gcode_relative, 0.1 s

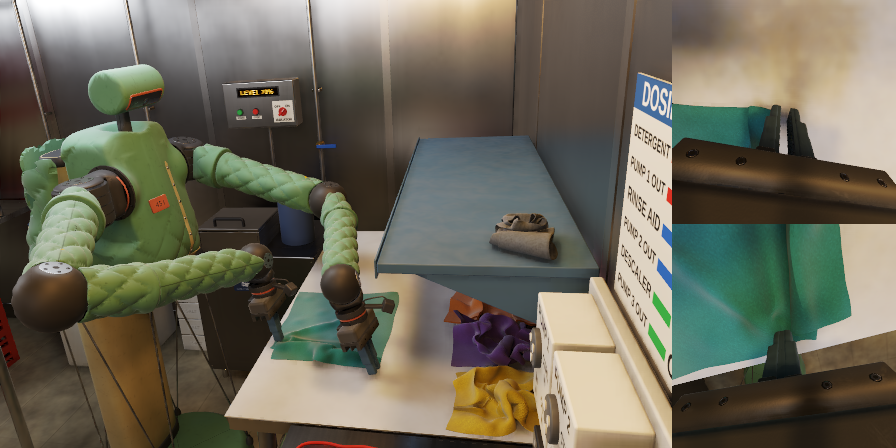R 568 -234 915, 18 0 -98, 1 -100 1, 0. L 835 -324 916, 30 -4 -95, -14 -99 0, 10. Base. Camera 1104 -1336 1646, -29 89 -34, 96 28 -8

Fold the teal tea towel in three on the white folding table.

T1 G91 G1 X-0.1 Y-0.3 Z0.5
T2 G91 G1 X0.2 Y-0.4 Z-0.4 A0.0 B0.0 C0.0 S9.9
